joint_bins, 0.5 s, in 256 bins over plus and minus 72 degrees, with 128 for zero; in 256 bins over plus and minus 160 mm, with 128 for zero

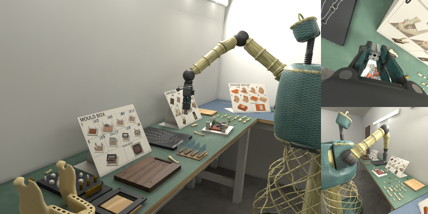R joints 131 5 32 91 -35 -51 38, 792 1 1040, 0 1 -100, 8 -100 -1, 23. Torso joints 684. Base. Camera 244 1921 1487, 36 -91 -22, -93 -37 4

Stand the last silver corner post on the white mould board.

148 126 110 158 144 149 177 0 127 128 128 128
